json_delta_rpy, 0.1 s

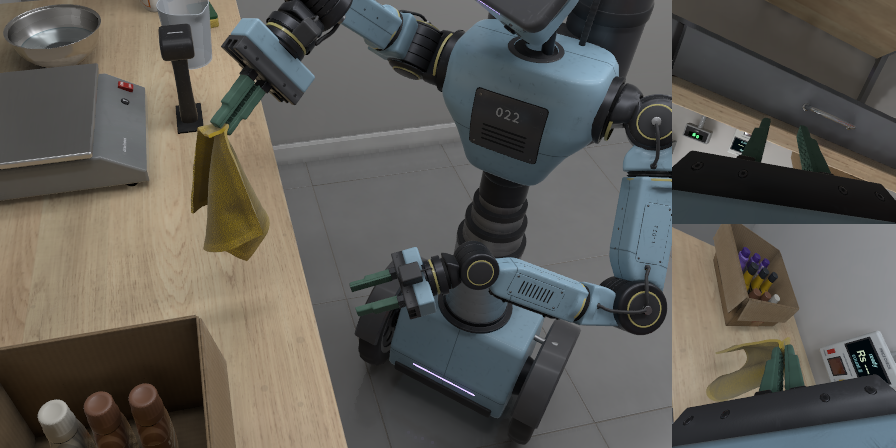R 626 -219 497, 86 -12 -50, 38 -50 78, 5. L 492 -82 98, 64 -73 -25, 70 69 -19, 38. Camera 1127 263 981, -61 -38 -70, -54 84 1

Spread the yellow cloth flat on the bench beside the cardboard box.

{"right": {"position": {"x": 0.0, "y": -0.1, "z": 0.0}}, "left": {"position": {"x": 1.1, "y": 1.4, "z": 24.6}, "rotation": {"roll": -1.8, "pitch": -3.8, "yaw": -0.1}}}
